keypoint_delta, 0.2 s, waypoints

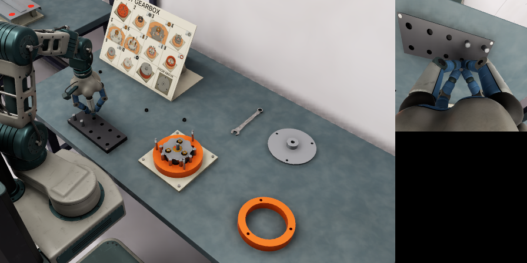R -371 1039 1112, 0 100 0, -31 0 95, 7, tips 0 -12 157, 12 0 158, 0 14 157, -14 0 157. Base. Camera 1966, 0 72 69, 100 0 0

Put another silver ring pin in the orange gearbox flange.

R516477493498501507501501494t500508496i487500493m500488494r511500494 B500500500
